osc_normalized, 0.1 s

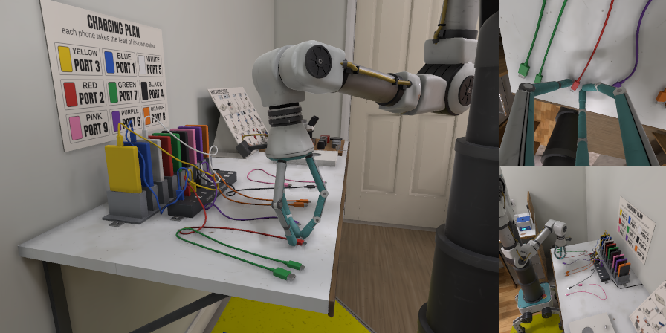R 299 4 14, -14 3 -99, -26 -97 0, 15, tips 0 -31 199, 5 2 199, -5 2 198. Base. Camera 214 562 286, 30 -92 -25, -95 -30 -2

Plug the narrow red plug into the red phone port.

[0.001, 0.002, 0.000, 0.000, 0.000, 0.000, 0.86, 0.000, 0.000, 0.000, 0.000, 0.000, 0.000, 0.000, 0.000, 0.000, 0.000, 0.000, 0.000]
